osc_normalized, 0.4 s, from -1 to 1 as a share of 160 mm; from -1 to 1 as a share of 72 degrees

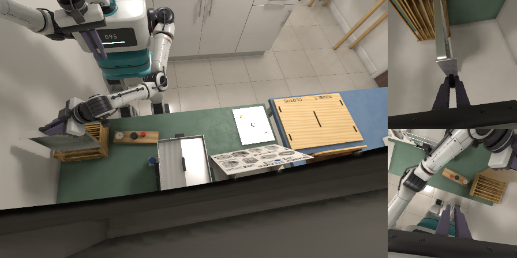R 302 -20 501, 8 4 -100, 15 -99 -3, 12. L 524 -243 384, -1 -87 -50, 100 -1 0, 14. Base. Camera 868 191 1056, -37 14 -92, 17 98 8

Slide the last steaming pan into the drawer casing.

[0.000, 0.000, 0.000, 0.000, 0.000, 0.000, 0.81, 0.017, 0.414, -0.009, 0.000, 0.000, 0.000, 0.89, 0.000, 0.000, 0.000]
